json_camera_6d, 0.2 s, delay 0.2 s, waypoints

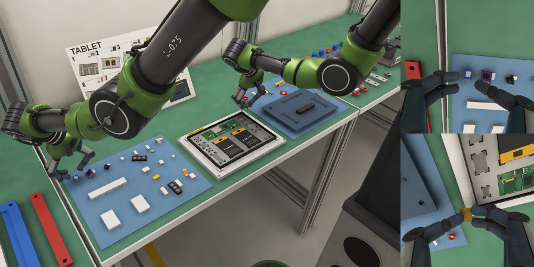R 176 -104 1191, -1 76 65, -90 27 -34, 10, tips 0 -14 129, 12 14 130, -12 14 131. L -366 115 933, -2 77 64, 80 -37 47, 24, tips 0 21 129, 12 -20 131, -12 -20 131. Base. Camera 722, 2 -77 -64
{"right": {"position": [0.176, -0.104, 1.191], "rotation": [0.433, 0.586, -0.684, -0.901, 0.270, -0.339], "gripper": 0.010, "thumb": [0.000, -0.014, 0.129], "index": [0.012, 0.014, 0.130], "middle": [-0.012, 0.014, 0.131]}, "left": {"position": [-0.366, 0.115, 0.933], "rotation": [-0.596, -0.519, 0.613, 0.803, -0.369, 0.468], "gripper": 0.024, "thumb": [0.000, 0.021, 0.129], "index": [0.012, -0.020, 0.131], "middle": [-0.012, -0.020, 0.131]}, "base": [0.000, 0.000, 0.000]}

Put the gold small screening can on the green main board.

{"right": {"position": [0.092, -0.043, 1.126], "rotation": [0.595, 0.524, -0.610, -0.804, 0.374, -0.463], "gripper": 0.000, "thumb": [0.000, -0.011, 0.127], "index": [0.012, 0.011, 0.129], "middle": [-0.012, 0.011, 0.129]}, "left": {"position": [-0.366, 0.115, 0.933], "rotation": [-0.592, -0.519, 0.617, 0.806, -0.366, 0.466], "gripper": 0.023, "thumb": [0.000, 0.021, 0.130], "index": [0.012, -0.019, 0.130], "middle": [-0.012, -0.019, 0.130]}, "base": [0.001, 0.000, 0.000]}
